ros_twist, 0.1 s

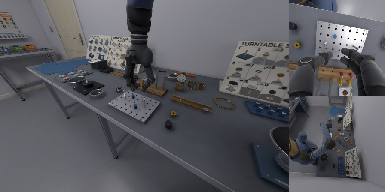R 534 -3 99, 0 4 -100, 51 86 3, 22, tips 0 -23 177, 15 22 178, -15 22 178. Base. Head -3 34. Camera 142 -8 314, 83 -4 -56, -5 -100 0

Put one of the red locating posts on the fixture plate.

twist: {linear: {x: 0.143, y: -0.040, z: -0.003}, angular: {x: -0.04, y: 0.03, z: -0.19}}
gripper: {position: 0.023}
thumb: {thumb_x: 0.000, thumb_y: 0.000, thumb_z: 0.000}
index: {index_x: 0.000, index_y: 0.000, index_z: 0.000}
middle: {middle_x: 0.000, middle_y: 0.000, middle_z: 0.000}
cmd_vel: {linear: {x: 0.000, y: 0.000}, angular: {z: 0.00}}
head: {pan: 0.00, tilt: 0.00}
